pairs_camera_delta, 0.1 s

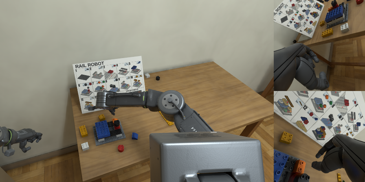R -124 112 915, 16 75 64, 0 -65 76, 4, tips 13 28 105, 13 51 105, 5 36 62, -8 34 56, -18 33 50. L -458 243 753, -4 76 64, -49 55 -68, 16, tips 14 -20 91, 14 -59 92, 5 -37 63, -8 -34 55, -18 -33 50. Base. Camera 789, 4 -76 -64

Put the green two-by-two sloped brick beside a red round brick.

R: position x=+29 y=+0 z=+8 rotation rx=+0.2 ry=-4.1 rz=-3.6 grip=+4 thumb thumb_x=+0 thumb_y=-3 thumb_z=+0 index index_x=-1 index_y=+3 index_z=+0 middle middle_x=+0 middle_y=+0 middle_z=+0 ring ring_x=+0 ring_y=+0 ring_z=+0 little little_x=+0 little_y=+0 little_z=+0 | L: position x=+0 y=+0 z=+0 thumb thumb_x=+0 thumb_y=+0 thumb_z=+1 index index_x=+0 index_y=+1 index_z=+0 middle middle_x=+0 middle_y=+0 middle_z=+0 ring ring_x=+0 ring_y=+0 ring_z=+0 little little_x=+0 little_y=+0 little_z=+0 | base forward=+0 left=+0 turn_left=+0.0
